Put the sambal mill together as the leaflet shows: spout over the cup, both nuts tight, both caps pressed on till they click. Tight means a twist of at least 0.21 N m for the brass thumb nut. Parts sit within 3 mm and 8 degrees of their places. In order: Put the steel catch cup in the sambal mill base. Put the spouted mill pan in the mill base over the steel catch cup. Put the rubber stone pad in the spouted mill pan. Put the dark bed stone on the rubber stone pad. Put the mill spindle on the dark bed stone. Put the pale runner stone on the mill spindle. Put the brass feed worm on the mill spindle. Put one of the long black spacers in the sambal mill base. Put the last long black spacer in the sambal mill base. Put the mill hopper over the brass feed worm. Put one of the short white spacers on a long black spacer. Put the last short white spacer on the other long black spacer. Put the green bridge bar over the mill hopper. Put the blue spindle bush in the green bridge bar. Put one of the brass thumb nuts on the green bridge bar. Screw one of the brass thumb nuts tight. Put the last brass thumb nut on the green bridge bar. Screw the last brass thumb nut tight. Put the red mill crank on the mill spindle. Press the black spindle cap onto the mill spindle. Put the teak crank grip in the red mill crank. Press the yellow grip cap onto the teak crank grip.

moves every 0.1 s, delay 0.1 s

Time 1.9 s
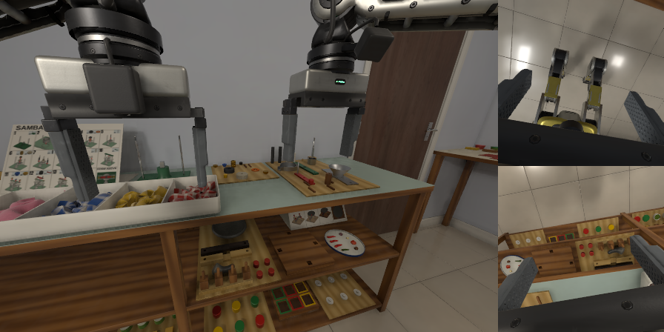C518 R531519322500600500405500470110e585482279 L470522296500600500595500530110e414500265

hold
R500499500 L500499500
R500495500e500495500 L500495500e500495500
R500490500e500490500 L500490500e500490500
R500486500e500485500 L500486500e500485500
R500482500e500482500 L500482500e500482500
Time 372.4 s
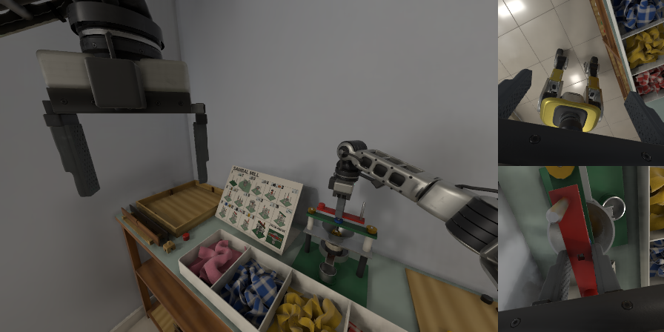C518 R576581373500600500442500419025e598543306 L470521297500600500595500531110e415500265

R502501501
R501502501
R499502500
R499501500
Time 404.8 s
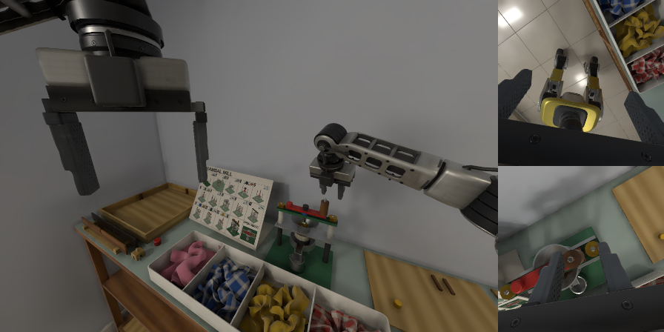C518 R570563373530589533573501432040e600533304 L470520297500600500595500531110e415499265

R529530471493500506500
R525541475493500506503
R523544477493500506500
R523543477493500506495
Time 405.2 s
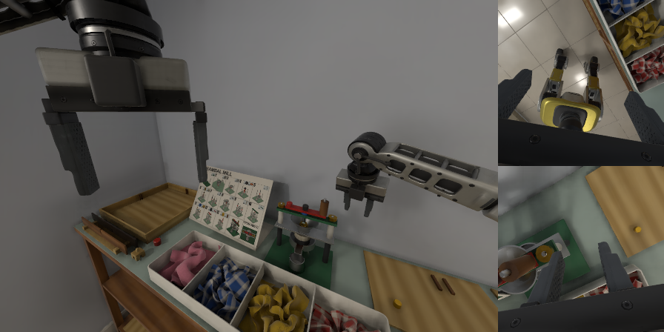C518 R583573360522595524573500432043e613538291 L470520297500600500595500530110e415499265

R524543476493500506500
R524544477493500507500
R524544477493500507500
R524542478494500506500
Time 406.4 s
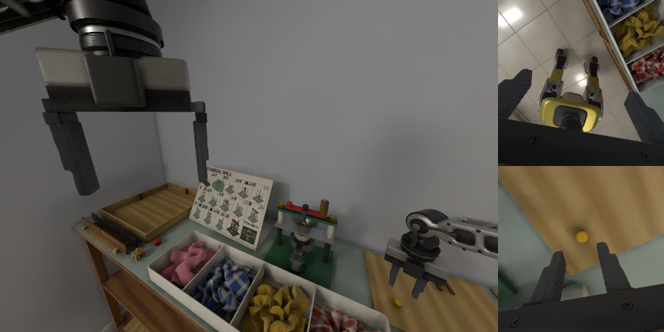C518 R607618337500600501573500432038e624541270 L470520297500600500595500531110e415499265

R500500500
hold
R500506500
R500516501
R500523501499500500500
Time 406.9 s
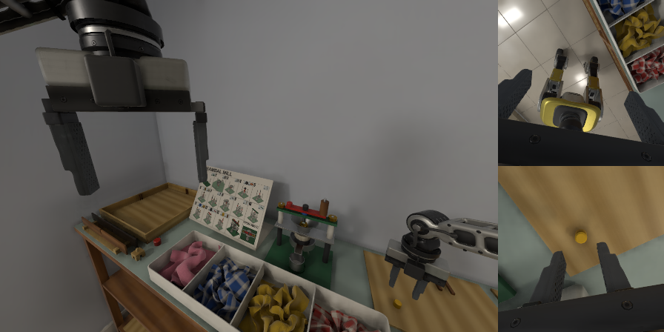C518 R608619337500600501573500432038e624542270 L470520297500600500595500531110e415499265

R501524501
R500521500
R500515500
R500511500
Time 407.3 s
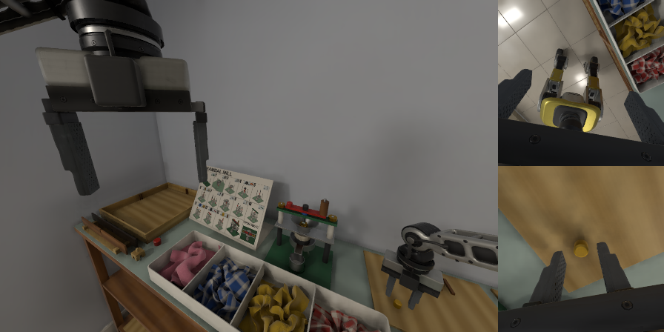C518 R608629337500600499573500432038e622543274 L470520297500600500595500530110e415499265

R500509500
R500506500
hold
hold
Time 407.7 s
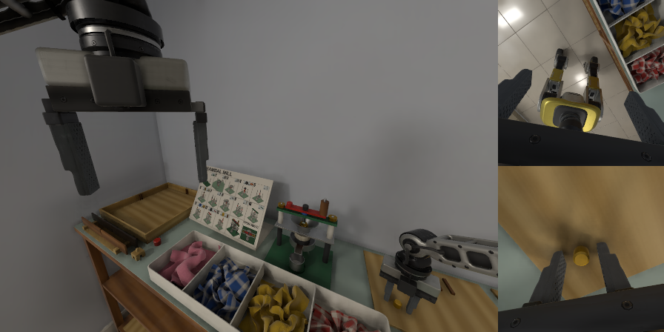C518 R608633337500600500573500432038e622544275 L470520297500600500595500530110e415499265

hold
R500500500500500500462
hold
hold
hold
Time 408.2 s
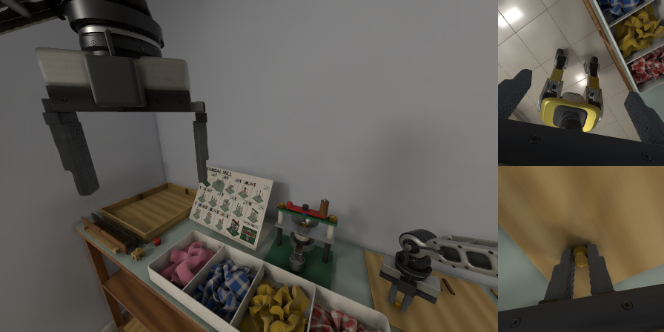C518 R608633337500600500573500432016e622544275 L470520297500600500595500531110e415499265

R500493500
R499482500
R496470503500499500500
R489460509500498500500
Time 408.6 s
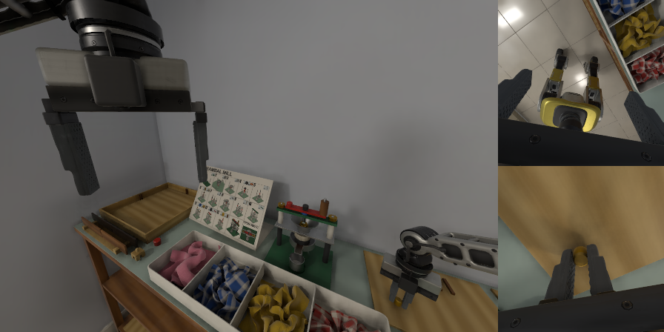C518 R608630337500600500573500432016e622543274 L470520297500600500595500531110e415499265

R482455514500498500500
R478455517500498500500
R475457519499498500500
R475458519499498500500
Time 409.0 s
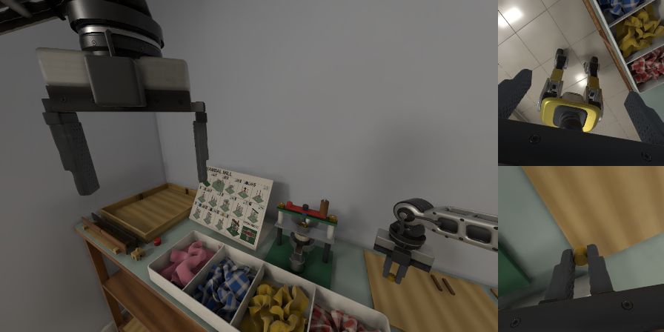C518 R601611342500600500575500434016e622542275 L470520297500600500595500531110e415499265

R475458519500498500500
R474457520500498500500
R474457521500498500500
R475457521500498500500e481491529 Le500500500
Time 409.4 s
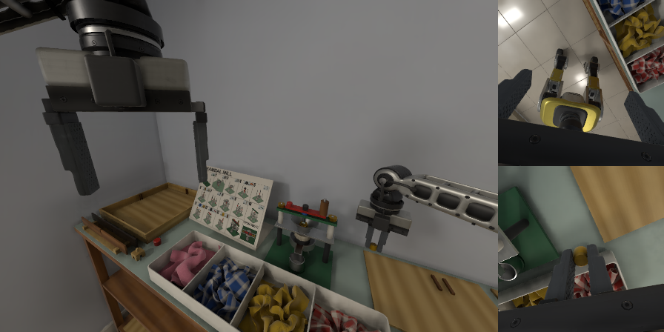C518 R589591351500600500577500437016e617542285 L470520297500600500595500530110e415499265

R475457520500497500500
R475457520
R473461521500498500500
R470467524500498500500
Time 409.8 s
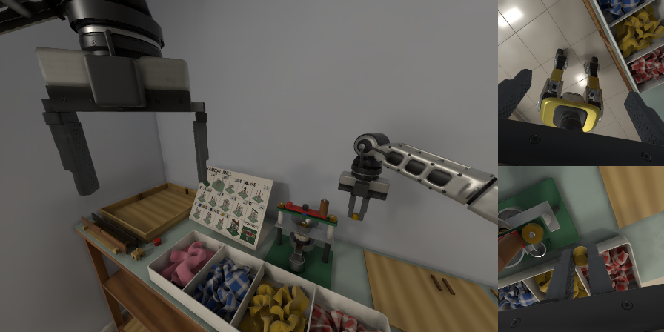C518 R578572360500600500579500439016e607538298 L470520297500600500595500530110e415499265

R471476523500498500500e468481525
R475485520e474482516
R481491516501499500500
R486495512
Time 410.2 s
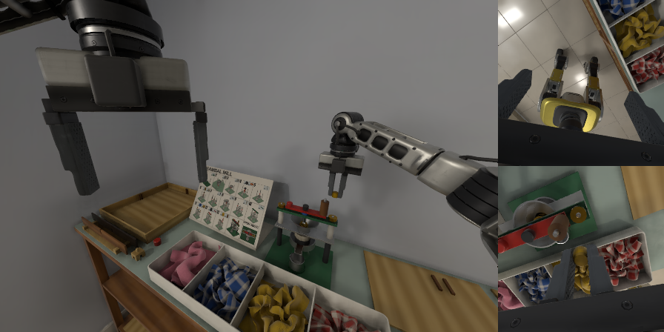C518 R566561369500600499581500441016e594530308 L470520297500600500595500531110e415499265

R491498507
R496499503500499500500
hold
hold
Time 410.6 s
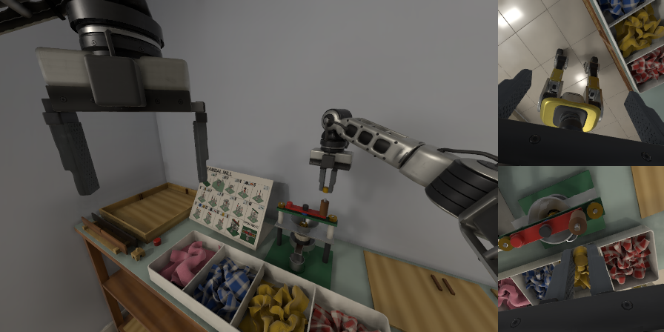C518 R561559373500600499582500442016e588529311 L470520297500600500595500530110e415499265

hold
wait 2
R501501499
hold
hold
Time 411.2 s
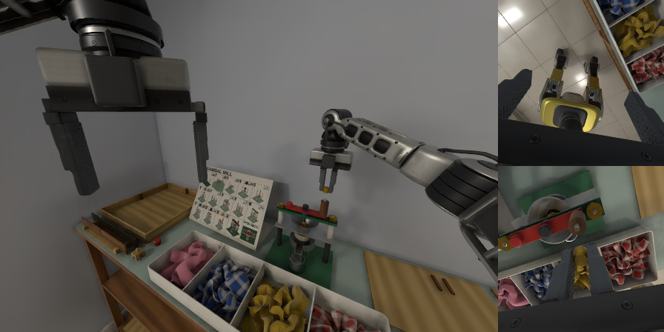C518 R561559373500600499582500442016e589529311 L470520297500600500595500530110e415499265

hold
R503504506
R507508511
R506511510500501500500
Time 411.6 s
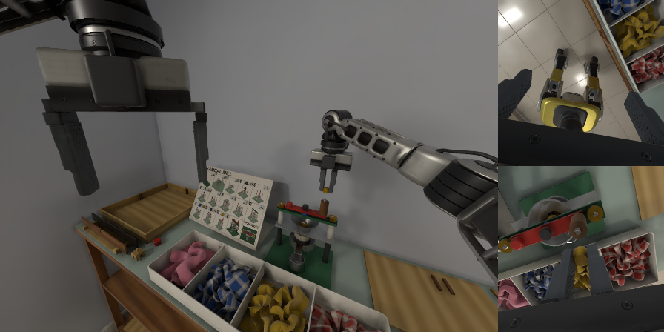C518 R562561374500600499582500442016e588529311 L470520297500600500595500530110e415499265

R503511506
R502509503
R501508501
R500506500
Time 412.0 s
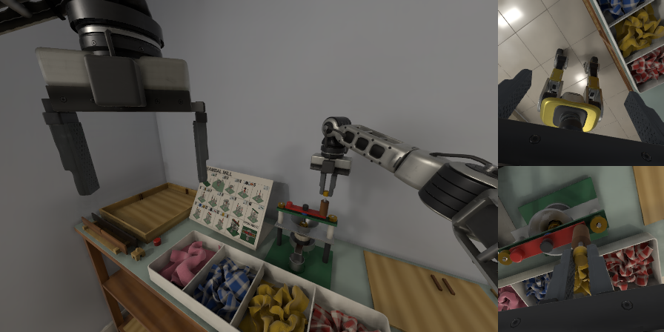C518 R564565377500600499581500442016e587530312 L470520297500600500595500531110e415499265

R500505500
R500504500
R500503500
R501501500
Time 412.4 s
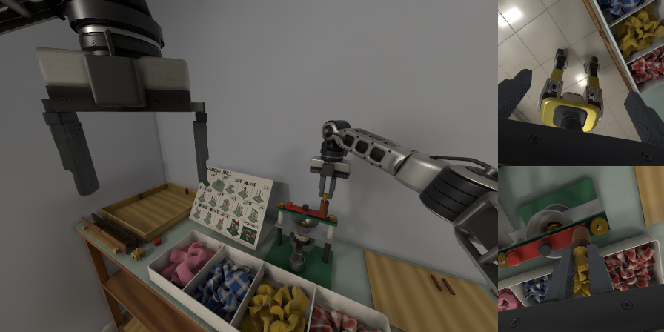C518 R564567377500600499581500442016e588532312 L470520297500600500595500531110e415499265

R501501501
R500501501
R498501501
R498500499
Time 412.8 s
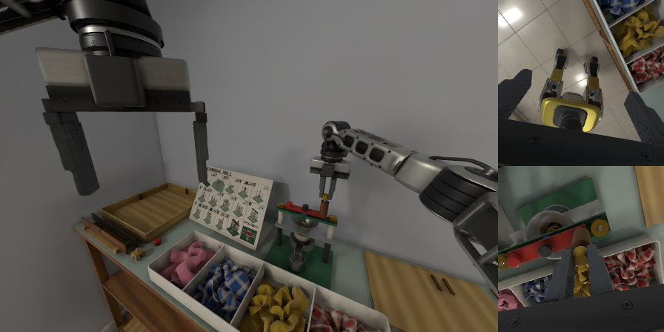C518 R564568377500600499581500442016e588532312 L470520297500600500595500531110e415499265

R499500497
R501501499
R502501501
R501503501
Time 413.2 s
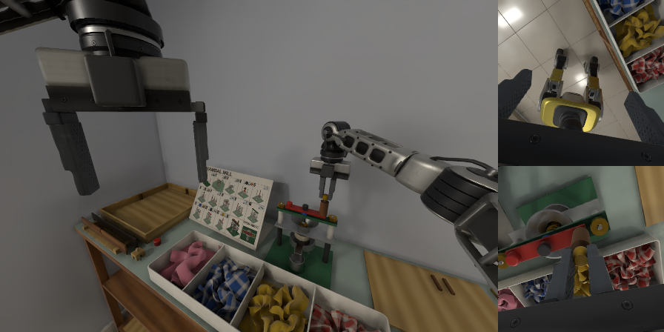C518 R564568377500600499581500442016e588532312 L470520297500600500595500530110e415499265

R499504501
R500503500
R500501500
hold
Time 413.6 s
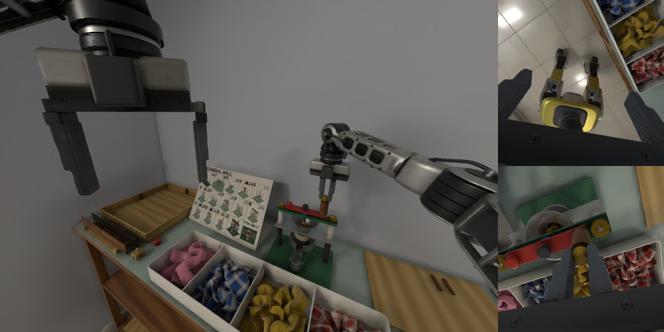C518 R564569377500600499581500442016e588532312 L470520297500600500595500530110e415499265

hold
R500501500
R499501500
R498503500
R498504501
R497505501
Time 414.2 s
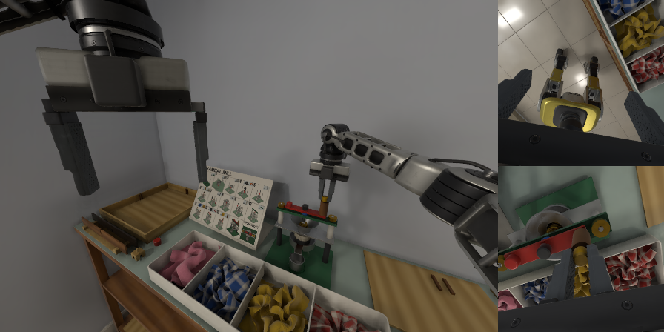C518 R564570377500600499581500442016e588533312 L470520297500600500595500531110e415499265

R497507502
R496508502
R495508503
hold
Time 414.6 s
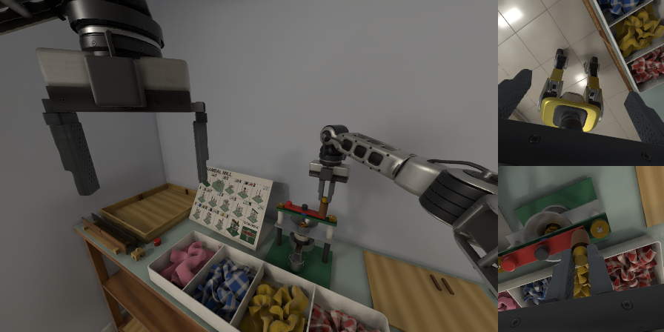C518 R564570377500600499581499441016e588533312 L470520297500600500595500530110e415499266

R496507503
R497504502
R498501501
R499499501
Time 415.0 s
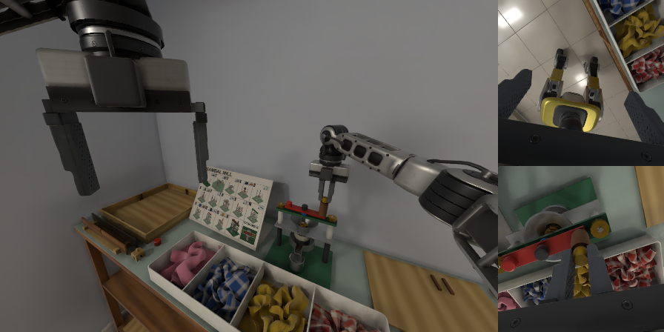C518 R564570377500600499581499442016e588533312 L470520297500600500595500530110e415499266

R500498500
R500496500
R500494500
R500495500
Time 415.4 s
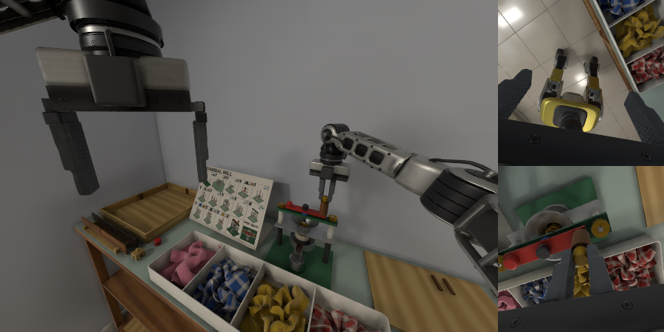C518 R564569377500600499581499442016e588533312 L470520297500600500595500531110e415499265

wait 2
R500499500
hold
R501501500
R501503499
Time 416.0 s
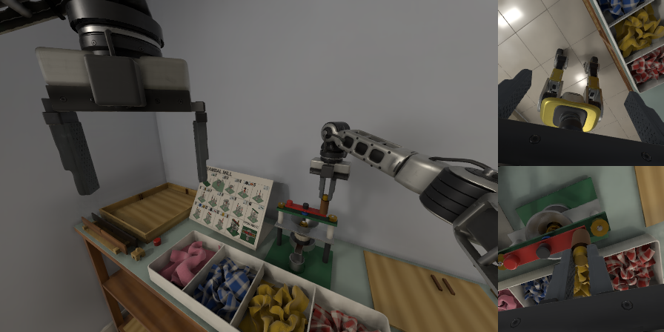C518 R564568377500600499581500442016e588532312 L470520297500600500595500530110e415499265

R501504499
R500503500501500500516
hold
R500500500500500500500
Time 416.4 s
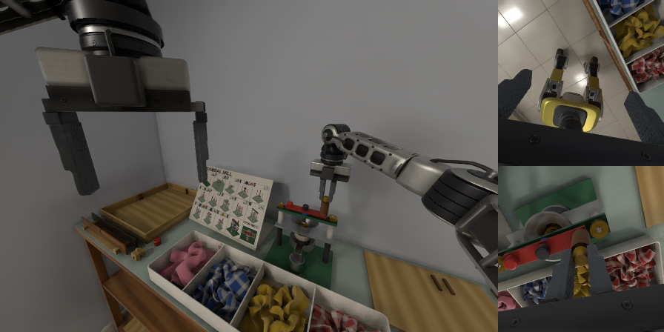C518 R564570377500600500581500442025e589533311 L470520297500600500595500530110e415499265

hold
R500498500
R500489500
R500479500
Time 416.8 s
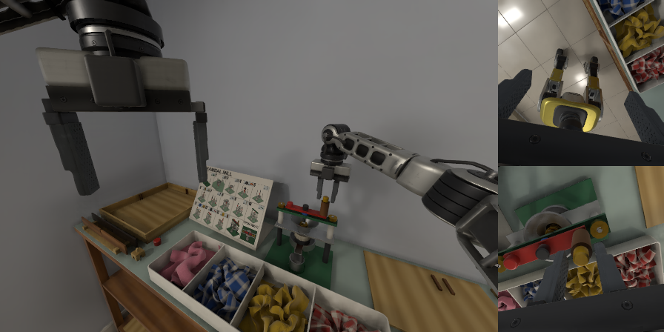C518 R564569377500600500581500442032e589533311 L470520297500600500595500530110e415499265

R503471497
R507469493
R511477491
R514486490e512490490
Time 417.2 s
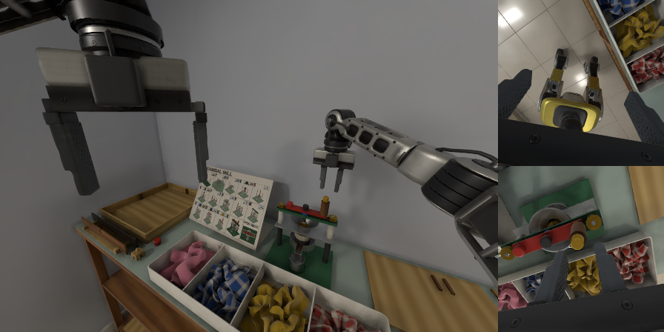C518 R566558375500600500581500442032e587528311 L470520297500600500595500531110e415499265

R513492491e512491490
R509495492e509495494
Re505498496
R501500499
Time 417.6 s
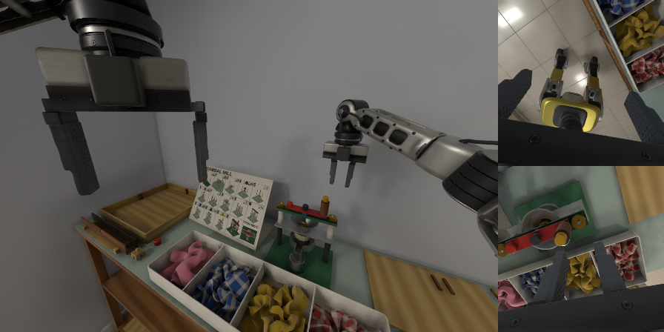C518 R571553371500600500581500442032e592525308 L470520297500600500595500530110e415499265

hold
hold
hold
R500500500
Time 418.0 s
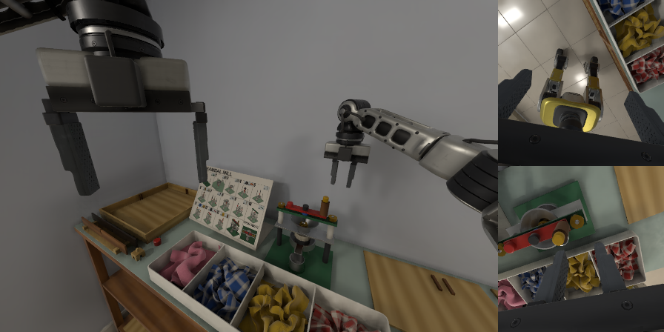C518 R571553371500600500581500442032e593524307 L470521297500600500595500530110e415499265

hold
hold
hold
hold
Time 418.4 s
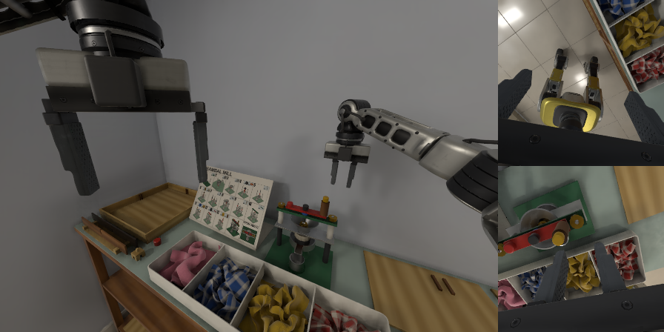C518 R571553371500600500581500442032e593524307 L470521297500600500595500531110e415499265

done
